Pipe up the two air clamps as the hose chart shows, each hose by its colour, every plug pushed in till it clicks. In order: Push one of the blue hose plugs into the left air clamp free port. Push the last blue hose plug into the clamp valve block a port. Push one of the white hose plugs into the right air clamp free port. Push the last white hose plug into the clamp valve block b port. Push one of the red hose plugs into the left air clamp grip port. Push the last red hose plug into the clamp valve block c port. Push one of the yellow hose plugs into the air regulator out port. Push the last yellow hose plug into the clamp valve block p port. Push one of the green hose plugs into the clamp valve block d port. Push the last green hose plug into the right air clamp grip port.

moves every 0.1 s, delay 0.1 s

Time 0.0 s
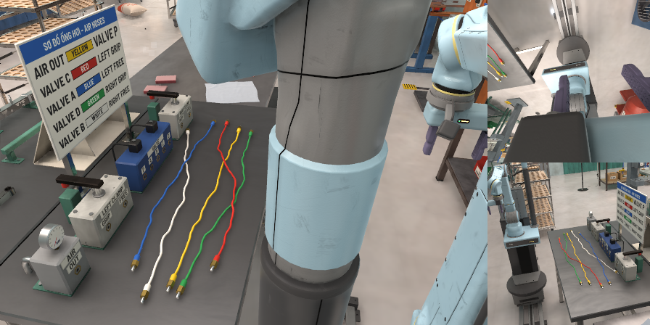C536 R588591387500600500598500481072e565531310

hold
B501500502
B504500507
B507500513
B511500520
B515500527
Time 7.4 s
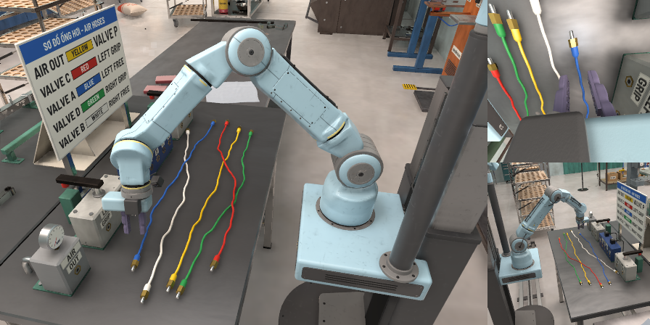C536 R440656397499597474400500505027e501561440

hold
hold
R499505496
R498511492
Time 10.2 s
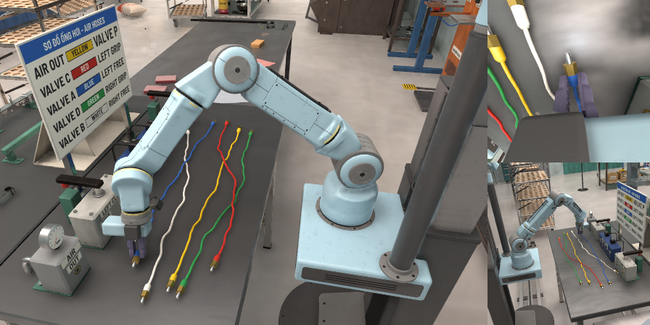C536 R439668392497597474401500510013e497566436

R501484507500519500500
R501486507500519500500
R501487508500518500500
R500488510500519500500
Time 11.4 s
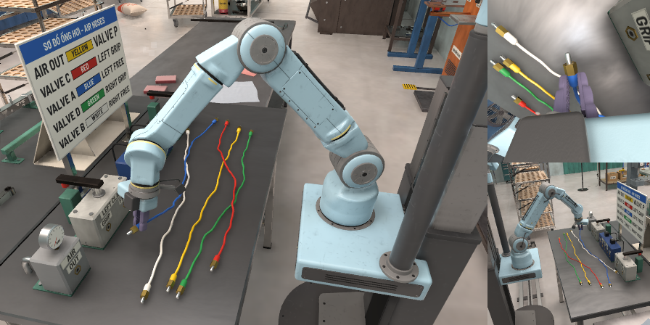C536 R439656401483596480423500564013e508555432

R500498505500506500500
R501496510500513500500
R501495513500517500500
R500496514500518500500
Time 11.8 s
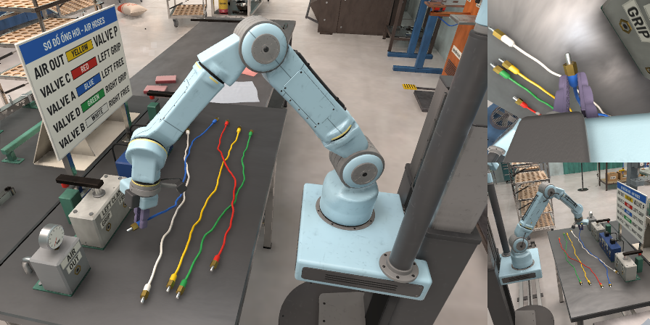C536 R440655403480596482432500573013e510554431

R500497515500518500500
R501498516500518500500
R500500516500519500500
R499501516500519500500
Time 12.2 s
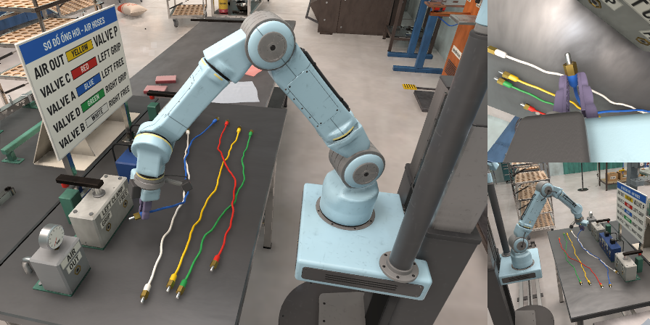C536 R440654410476596488455500589013e513552428

R498503516500518500500
R498504516501519500500
R497505515501519500500
R497506513500518500500
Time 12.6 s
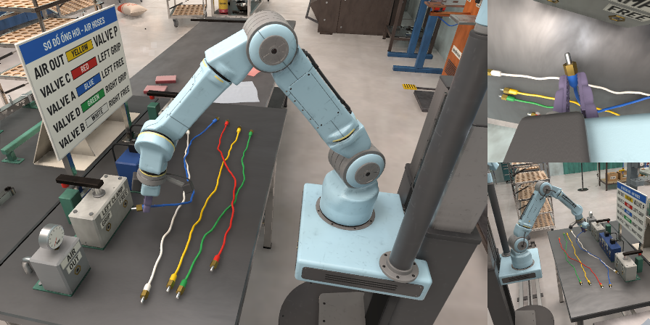C536 R439655417474596496482500598013e513552424

R496508513500518500500
R495510513500519500500
R490513513500516500500
R486517514500513500500
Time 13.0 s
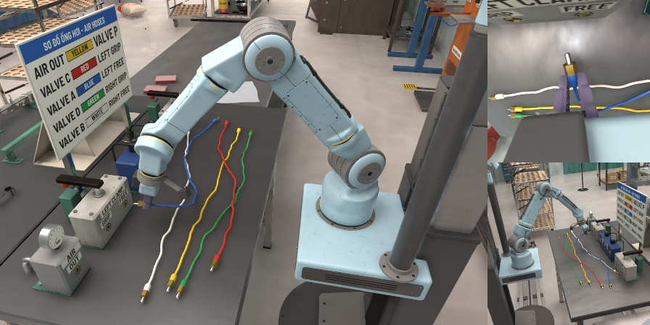C536 R436659423473596503510500600013e510556420

R485515511500508500500
R487509506
R492503503
hold
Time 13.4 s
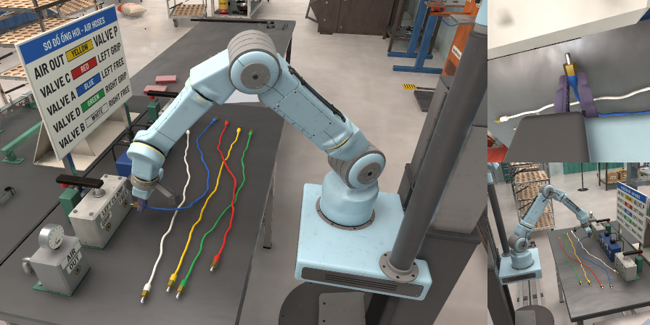C536 R430664427474596505519500598013e504561420

R500500500
hold
hold
hold
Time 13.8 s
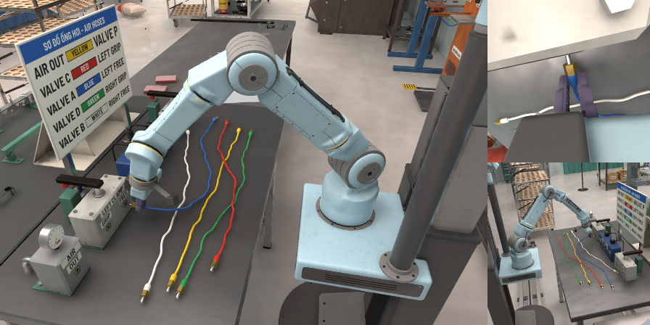C536 R430664427474596505519500598013e504561420

hold
hold
hold
hold
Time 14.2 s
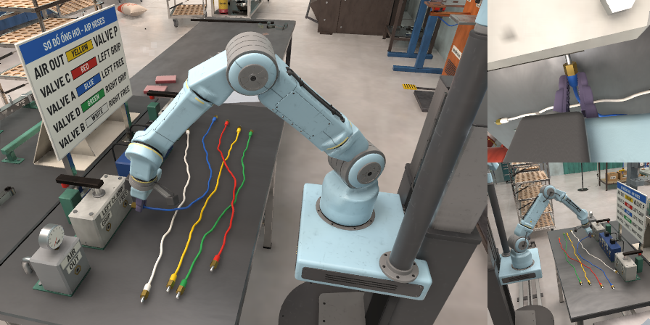C536 R430664427474596505519500598013e504561420

hold
hold
hold
R498499500
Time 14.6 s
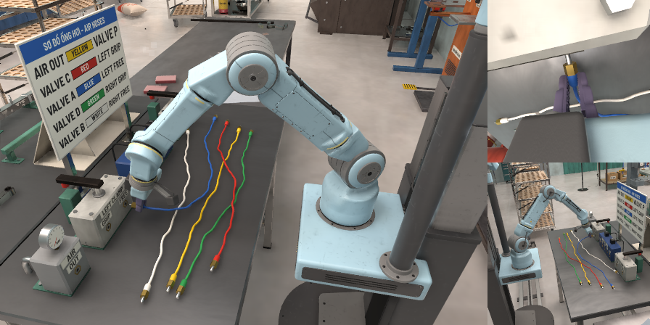C536 R430664427474596505519500598013e504561420

R496499500
R493499501e497504497
R491499502500500501500
R489500502
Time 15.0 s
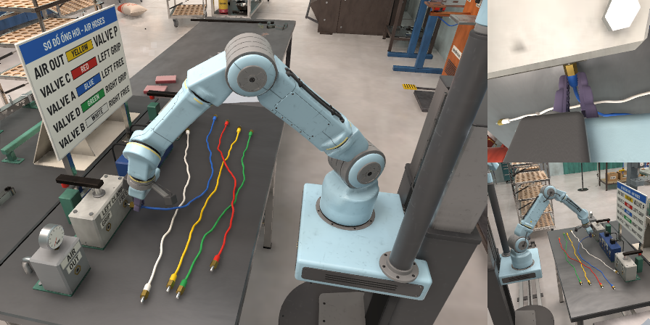C536 R428664427473596505519500598013e503562419

R489500502
R488500502
R487500503
R489500502
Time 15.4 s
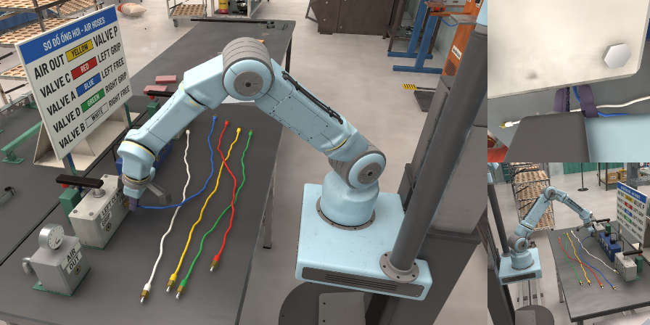C536 R425664428474596505520500598013e501564420

hold
hold
R496500501
R500500500
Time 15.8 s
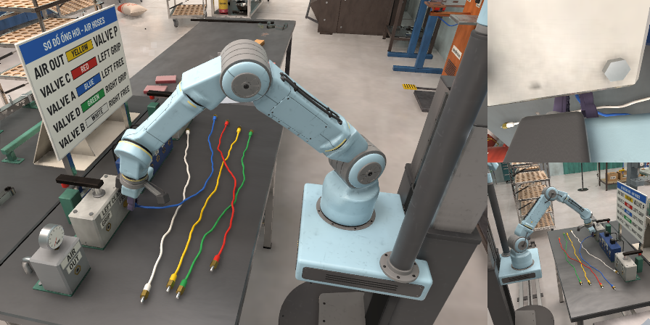C536 R424664428474597505520500598013e501564420

R501500500
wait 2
R500499500
R499499500500500500514
hold
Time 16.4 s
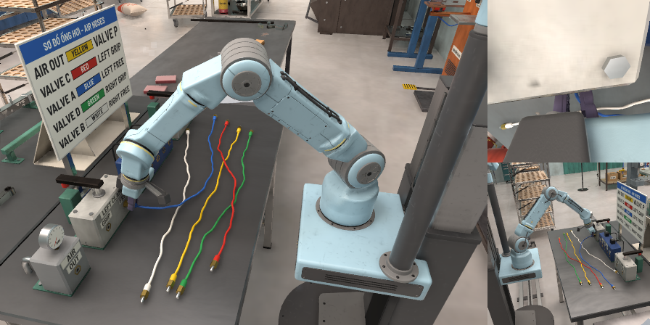C536 R424664428473596505519500598013e502564420

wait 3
R499500500
hold
hold
R501493500
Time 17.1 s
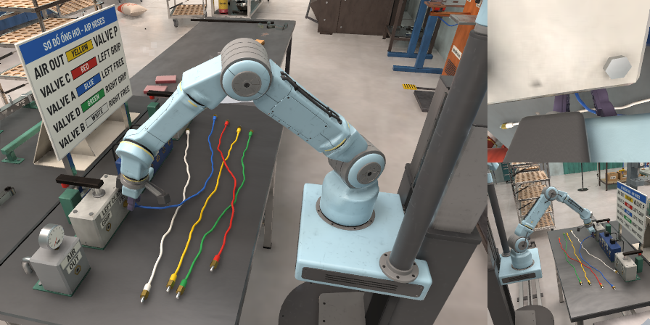C536 R424664428473596505519500598027e502564420

R504486502
R512478512500502500500
R519474523500505500500
R521474533500510500500
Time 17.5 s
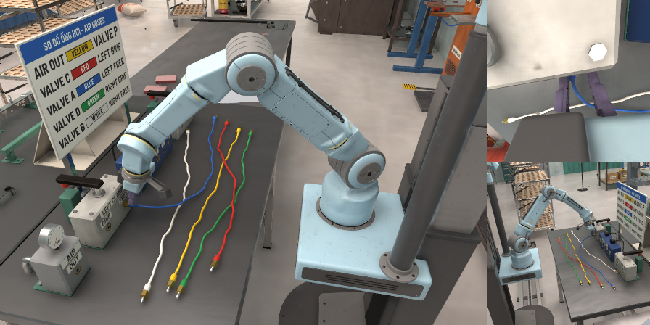C536 R428657431473596506521500598027e508557422

R519480538500515499500
R518484542500518499500
R516487541500519500500
R515490542500519500500
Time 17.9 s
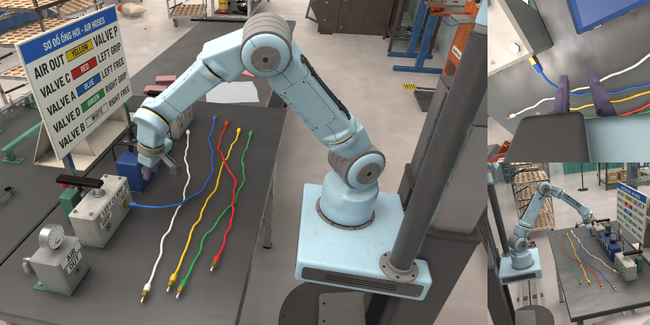C536 R436648448475596511543500591027e513552426

R514492542500519499500
R514492543500519499500
R514493541500518500500
R514494543500519500500
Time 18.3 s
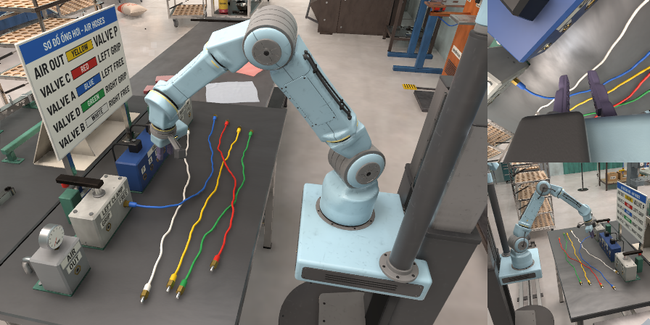C536 R442645466480596517566500575027e514551430

R513494543500519500500
R513495543500518499500
R514495543500518499500
R512496543500519500500e490507509
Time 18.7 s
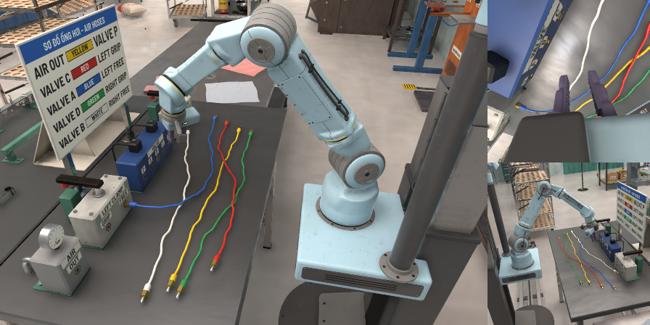C536 R447642485486597522585500553027e512551435

R511497543500519500500
R511498542500518500500
R512497543500518500500
R512497542500519500500
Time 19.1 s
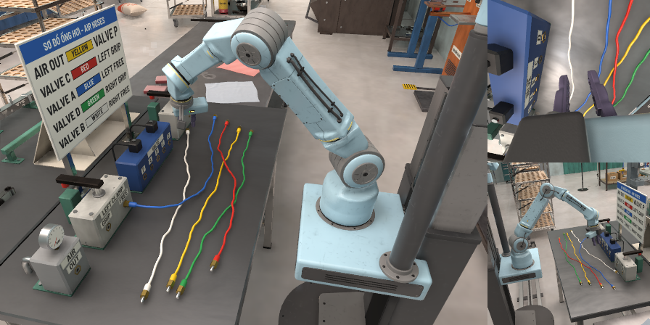C536 R452641504493597525596500527027e507555441

R512498543500519500500
R512499542500518500500
R513499542500518500500
R513499543500515500500
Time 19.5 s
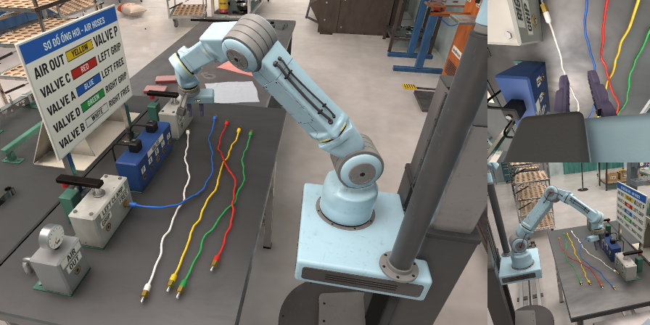C536 R457640523500597526600500499027e502561450

R512499542500512500500
R509499531500507500500
R506499520500503500500
R503499509
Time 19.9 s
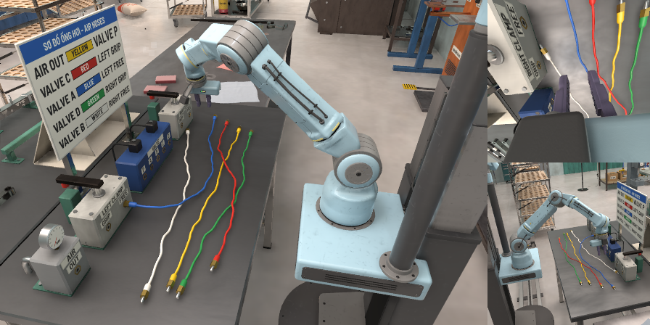C536 R462640538504597525599500484027e500565460

hold
hold
hold
hold
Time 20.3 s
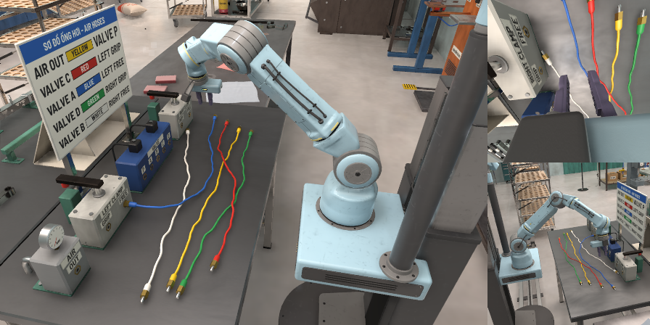C536 R462639540504597525599500484027e500565460

R501503504
R502507510500499500500
R503512520500497500500
R505515529500495500500
R507519537500494500500
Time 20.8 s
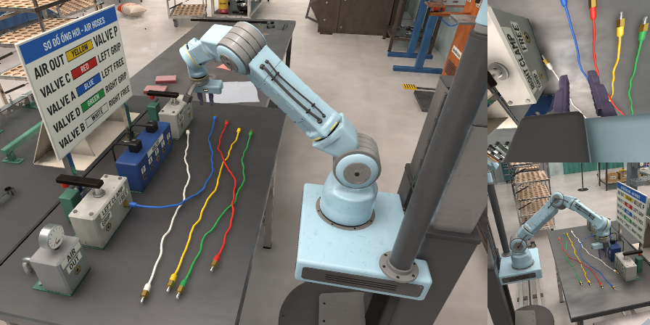C536 R463643546503597525599500487027e499569467

R507521539500494500500
R506523536500494500500
R505522530501494500500
R503516520501496500500
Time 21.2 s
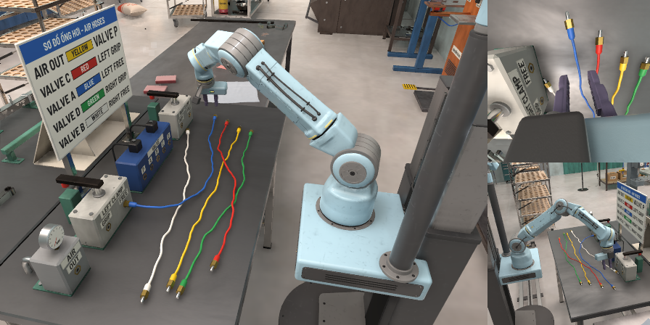C536 R466653562501597525600500496027e499577481

R502510512
R501505505
hold
hold
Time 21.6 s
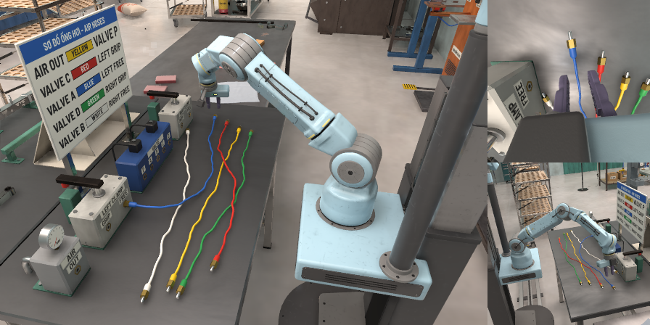C536 R466656566501597526600500498027e499579484

hold
hold
R500504504
R500511509
R500523512500501500500
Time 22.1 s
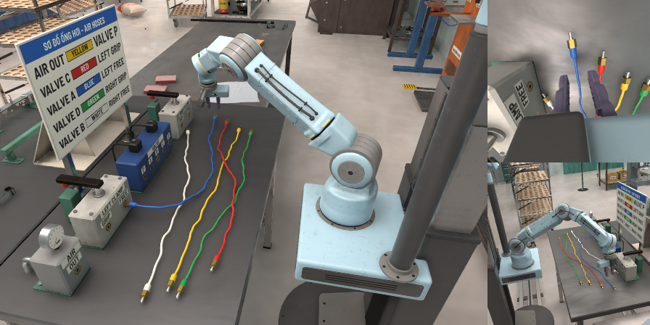C536 R466658567501597526600500498027e499581486

R500531512500502500500
R499529509500502500500
R500523505
R500517502
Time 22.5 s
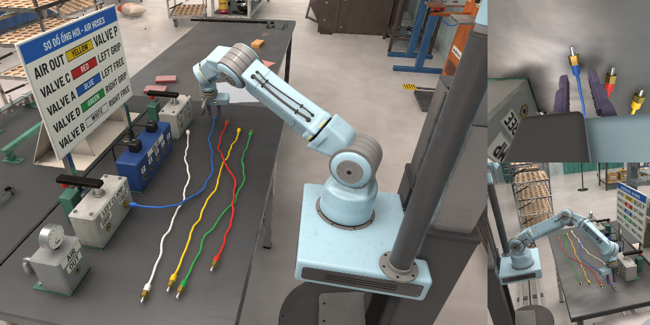C536 R466669572501597526600500496027e497589491

R500511501
R500506500
hold
hold
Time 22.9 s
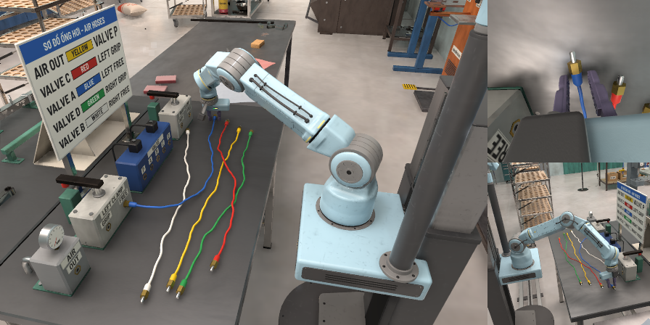C536 R466673572501597526600500496027e496591491

R500501500500500500473
hold
hold
hold
